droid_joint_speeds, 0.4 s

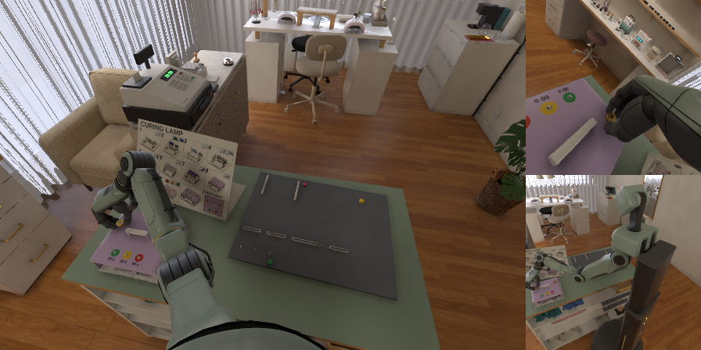R joints -22 41 67 35 -90 -60, 650 371 110, 0 3 -100, 4 100 3, 17, tips 19 38 148, 31 75 150, 8 75 149, -13 49 75. Torso joints 664. Base. Camera 110 -13 816, 69 -11 -72, -16 -99 0

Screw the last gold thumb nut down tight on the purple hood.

[-0.18, -0.38, 0.70, -0.74, 0.36, 1.42, 0.98, 0.000, 0.000, 0.001, -0.001, -0.003, -0.001, 0.000, -0.003, -0.001, 0.000, 0.003, -0.009, 0.000, 0.000, 0.000, 0.000]
